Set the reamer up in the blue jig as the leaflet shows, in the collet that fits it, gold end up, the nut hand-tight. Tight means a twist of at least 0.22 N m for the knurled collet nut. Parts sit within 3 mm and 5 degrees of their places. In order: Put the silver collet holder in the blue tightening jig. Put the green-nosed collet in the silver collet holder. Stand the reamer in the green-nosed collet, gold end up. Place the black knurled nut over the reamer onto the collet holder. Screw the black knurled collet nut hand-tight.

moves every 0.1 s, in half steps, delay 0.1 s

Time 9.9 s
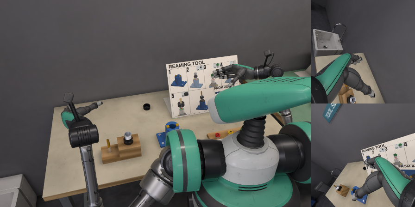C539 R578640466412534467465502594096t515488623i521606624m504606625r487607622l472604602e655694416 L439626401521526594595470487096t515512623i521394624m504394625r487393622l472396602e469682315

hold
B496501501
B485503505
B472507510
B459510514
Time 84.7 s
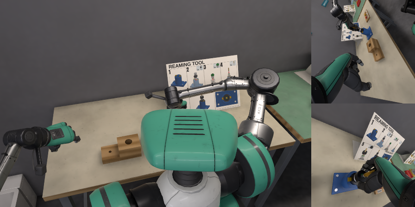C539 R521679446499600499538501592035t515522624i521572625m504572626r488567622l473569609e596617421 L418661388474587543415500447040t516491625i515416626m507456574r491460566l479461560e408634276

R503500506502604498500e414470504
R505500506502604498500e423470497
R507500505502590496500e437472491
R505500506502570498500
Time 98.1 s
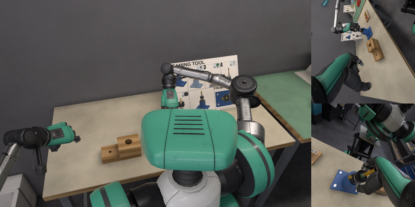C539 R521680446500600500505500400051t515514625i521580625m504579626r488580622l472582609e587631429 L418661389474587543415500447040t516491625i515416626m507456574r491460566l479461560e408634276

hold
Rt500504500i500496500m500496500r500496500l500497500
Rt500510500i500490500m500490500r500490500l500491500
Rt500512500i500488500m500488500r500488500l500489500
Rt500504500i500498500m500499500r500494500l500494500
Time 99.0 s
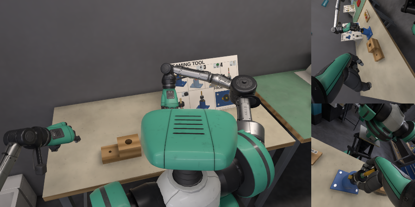C539 R521680446500600500504500400035t515523624i521574625m504573625r488570622l472572609e586631429 L418661389474587542415500447040t516491625i515416626m507456574r491460566l479461560e408634276

R502500496500556500500t501513497r500496499l500497500
R504500496502580500500m500494499e570502480
R504500496502596500500t502517496i499490498
R504502496500604500500t503519495i499489498m501494499e588504460
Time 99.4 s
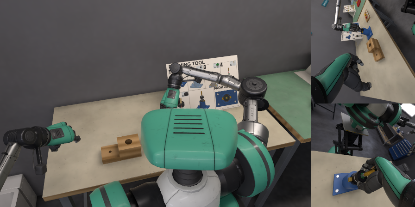C539 R521680446501600500459501409035t513522624i522572625m504572625r488567621l472569609e595631426 L418661389474587543415500447040t516491625i515416626m507456574r491460566l479461560e408634276

R502502496500604500500t504521495i499489498
R502502496502604500500t505521495
R502504496502604500500e574508447
R500504496502606500500
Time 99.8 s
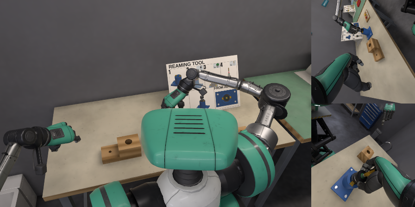C539 R522679446501600500407500463034t513523624i522572625m504572625r488566621l472569609e613633418 L418661389474587542415500447040t516491625i515416626m507456574r491460566l479461560e408634276

R498504496502604500500
R498504498502600500500
R498504498502596498500
R498504500502596498500
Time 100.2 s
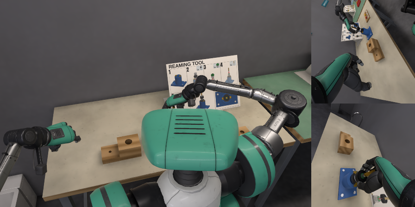C539 R522679446500600500407500536034t513523624i522572625m504572625r488566621l472569609e623635409 L419661389474587543415500447040t516491625i515416626m507456574r491460566l479461560e408634276

R498502500502596498500t506520495i499488498
R498502502502598498500
R496502502502602498500
R498502504502604498500e418440542
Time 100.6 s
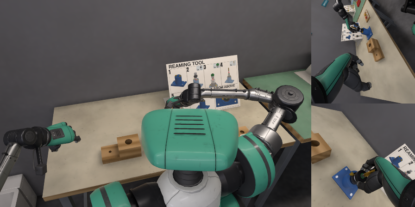C539 R521680445499600499453500588034t515523624i522572625m504571625r488566621l472569609e620631411 L419661389474587543415500447040t516491625i515416626m507456574r491460566l479461560e408634276

R498502504502606496500
R499500506502606496500
R499500506504606496500e395450530
R501500506502606496500
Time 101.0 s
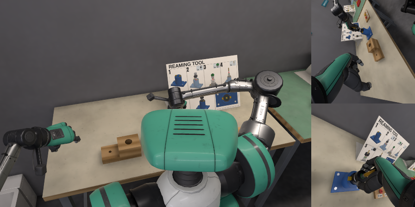C539 R521680446499600499528501596034t516522624i522572625m504571625r488566621l472569609e602620420 L418661388474587543415500447040t516491625i515416626m507456574r491460566l479461560e408634276

R503500508502604496500e405476517
R503500506502604496500e412476508
R503498506502604496500e421472499
R505498506502592498500e437470491
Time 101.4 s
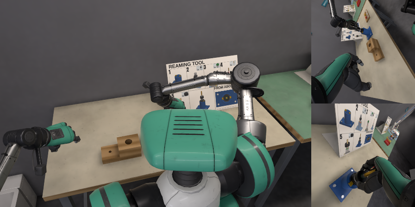C539 R521680446499600499587501550034t515522624i522571626m504571625r488566621l472569609e583613423 L418661388474587543415500447040t516491625i515416626m507456574r491460566l479461560e408634276

R505498506502572498500e455478491
R505498506502544498500
hold
hold
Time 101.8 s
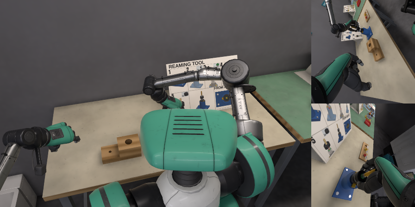C539 R521680446499600500600501508034t514522624i521571626m504571625r488566621l472569609e573609422 L418661388474587543415500447040t516491625i515416626m507456574r491460566l479461560e408634276

R502500502500500500500
hold
R502500502
hold
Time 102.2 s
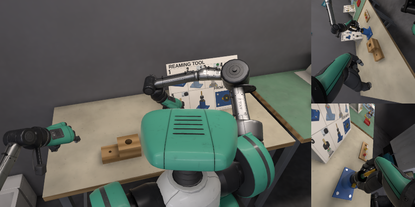C539 R521680446499600500600501508034t515522624i521571626m504571625r488566621l472569609e573609422 L418661389474587543415500447040t516491625i515416626m507456574r491460566l479461560e408634276

R500500500500500500500
hold
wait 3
R500500500
hold
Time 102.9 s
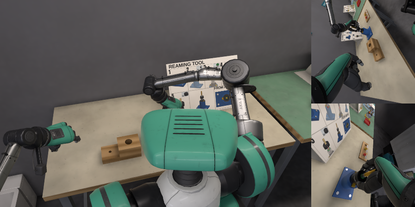C539 R521680445499600500600501508034t515522624i521572626m504571625r488566621l472569609e573609422 L418661389474587543415500447040t516491625i515416626m507456574r491460566l479461560e408634276

hold
hold
R503498506500494500500t502514497i499492498m500497499
R505498507500486498500t500503500i500498500m500499500
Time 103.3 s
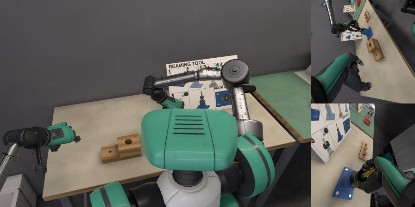C539 R521680445499600500600501508034t516522624i522572626m504571625r488566621l472569609e573609422 L418661389474587543415500447040t516491625i515416626m507456574r491460566l479461560e408634276

R505498507500462498500t500499500i500501500m500501500r500501500l500501500
R503500506500436500500t500499500i500502500m500502500r500502500l500502500
R502500502498416500500t501499500i500503500m500502500r500503500l500503500e543488489
R502500498498404500500t500499500i500504500m500503500r500503500l500503500
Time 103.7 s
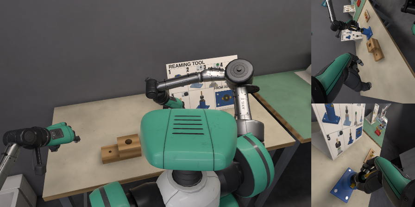C539 R521680447500600500591501541039t516519625i521573626m504573625r488567621l472570609e576609421 L418661389474587542415500447040t516491625i515416626m507456574r491460566l479461560e408634276

R500500496500398500500t499495500i500506500m500506500r500510500l500509500
R500500496500398502500t498495499m500506500r500510500l500510500e585514484
R500500496498398502500r500509500e599538487
R500502496498398500500t499499500
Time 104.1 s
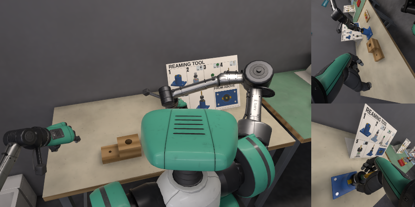C539 R521680446500600500540500592050t516514624i521579626m504579626r488577621l472580610e591609418 L418661389474587543415500447040t516491625i515416626m507456574r491460566l479461560e408634276

R500502496498396502500t500501500
R500500496498396502500e601580472
R500500496500398502500
R502502496500398502500
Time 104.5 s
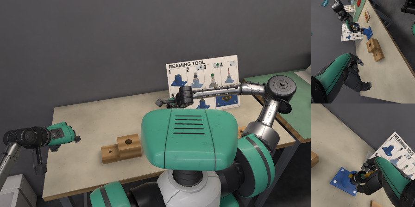C539 R521680446501600499466501594051t515514624i521579626m504580626r488580621l472581609e613622414 L418661389474587543415500447040t516491625i515416626m507456574r491460566l479461560e408634276

R502500498498398502500
R502498500498400504500
R500498500498402504500
R502500500498402502500
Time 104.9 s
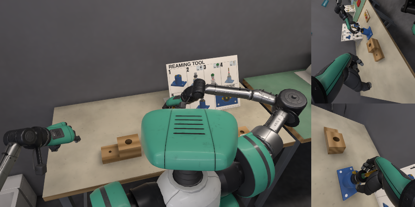C539 R521680445501600500412501547051t515514624i521579626m504580626r488580621l472581609e623634409 L418661389474587543415500447040t516491625i515416626m507456574r491460566l479461560e408634276

R502500500498400502500
R502498500496398502500
R500498502496398502500
R500498502496398502500
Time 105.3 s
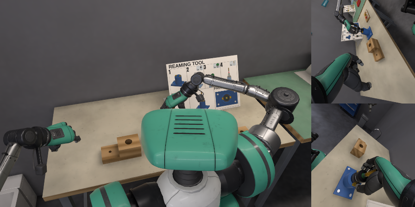C539 R522680445501600500403501476051t515514624i521579626m504580626r488580621l472581609e619634413 L418661389474587543415500447040t516491625i515416626m507456574r491460566l479461560e408634276

R498498500498398502500e425488547
R498498500498398502500
R498496502498398500500
R496496502498398500500e408492537
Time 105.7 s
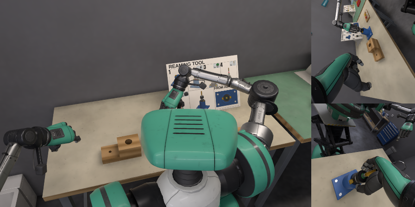C539 R522680446500600500445500416051t515514624i521579626m504580626r488580621l472581609e604633423 L418661389474587543415500447040t516491625i515416626m507456574r491460566l479461560e408634276

R496498500498410500500e418484525
R496498500498428498500
R500498500500456498500
hold
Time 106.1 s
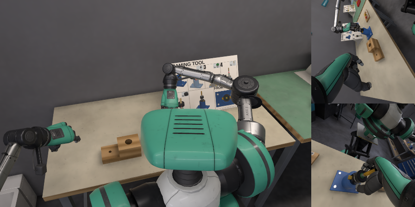C539 R521680446500600500502500400051t515514624i521579626m504580626r488580621l472581609e588631428 L418661389474587542415500447040t516491625i515416626m507456574r491460566l479461560e408634276

hold
hold
hold
Rt500505500i500495500m500495500r500496500l500497500
Rt500510500i500490500m500489500r500490500l500491500
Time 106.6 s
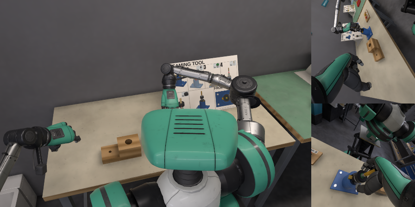C539 R521680446500600500505500400051t515514624i521579626m504580626r488580621l472581609e587631429 L418661389474587543415500447040t516491625i515416626m507456574r491460566l479461560e408634276

Rt500512500i500487500m500487500r500488500l500489500
Rt500511500i500494500m500492500r500489500l501489500
Rt500502500i499496499m500499499r500495500l501495500
Rt501516496i499490497m501496498l500497500
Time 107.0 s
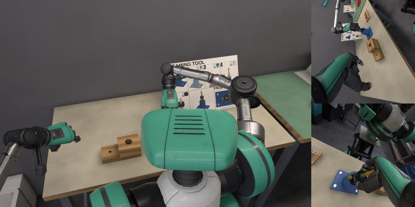C539 R521680446500600500505500400036t515521625i522572626m504571626r488568621l472571610e587631429 L418661389474587543415500447040t516491625i515416626m507456574r491460566l479461560e408634276

Rt503529490i499483495m501492496
Rt503534488i499480494m501490496
R500500500500508500500t503532488i499480494
R500500498500532500500t503533488i499477493m500487496r500497500l500498500e523494493
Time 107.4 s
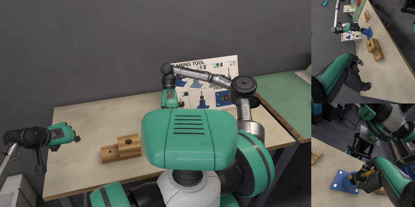C539 R521680446500600500505500400033t515524624i521572626m504571625r488566621l472568610e587631429 L418661389474587542415500447040t516491625i515416626m507456574r491460566l479461560e408634276

R502500496500558500500
R502500496502576500500
R502502498502588500500e575504473 Le500502500
R502502498500592500500
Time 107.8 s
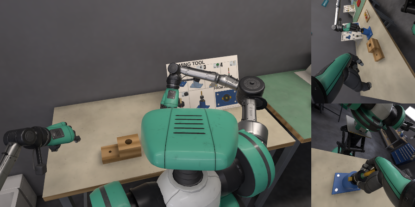C539 R521680446500600500468500405033t514523624i522572625m503570625r488564621l472566610e595631426 L418661389474587542415500447040t516491625i515416626m507456574r491460566l479461560e408634276

R502502496500592500500
R502504496502592500500e577506455
R502504498502592500500
R500504498502592500500
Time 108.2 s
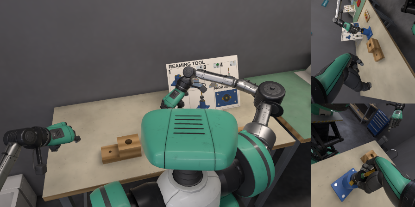C539 R522680446500600500416500446033t514523624i522571625m503570625r488563621l472566610e611632419 L418661389474587543415500447040t516491625i515416626m507456574r491460566l479461560e408634276

R500504498502594500500
R500504498500594500500t506534487i498479494
R498504498500590500500e523500475
R498504500502584498500
